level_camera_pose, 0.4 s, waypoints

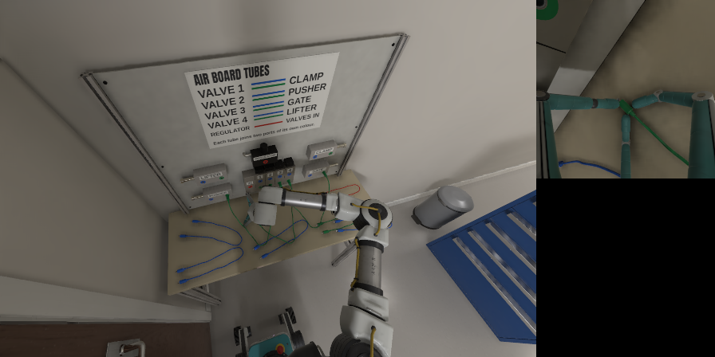R -86 877 449, -25 84 49, 39 55 -74, 24, tips 0 -18 167, 16 9 167, -15 9 168. Base. Head -16 53. Camera 867, 0 80 59, 100 0 0
R479719362475584549539555426024t500500500i500500500m500500500 B500500500 E500500

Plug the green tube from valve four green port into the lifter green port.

R479720362475584548539555426018t500505500i496498500m504498500
